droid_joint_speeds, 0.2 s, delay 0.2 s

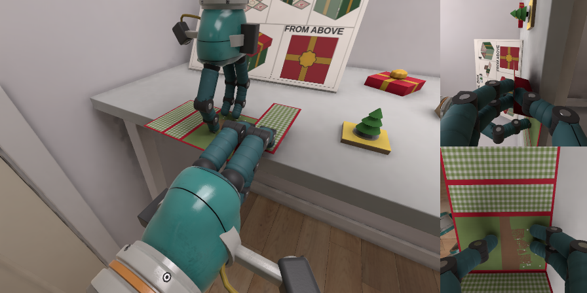R joints 118 28 -100 88 100 -65 103, 465 46 17, 1 0 -100, 93 -37 1, 40, tips 0 -29 145, 12 28 147, -12 28 146. L joints 1 17 -49 126 -75 -30 68, 360 -6 39, 93 -38 0, 0 1 -100, 0, tips 0 8 145, 12 -6 146, -12 -6 146. Torso joints 424. Base. Head 8 38. Camera 187 12 170, 78 11 -62, 14 -99 0

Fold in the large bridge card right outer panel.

[0.00, 0.00, 0.00, 0.00, 0.00, 0.00, 0.00, 0.68, 0.000, 0.000, 0.000, 0.000, 0.000, 0.000, 0.000, 0.000, 0.000, -0.01, 0.08, 0.08, 0.02, 0.03, 0.04, 0.06, 1.00, 0.000, 0.000, 0.000, 0.000, 0.000, 0.000, 0.000, 0.000, 0.000, 0.000, 0.000, 0.000, 0.00, 0.00, 0.00]
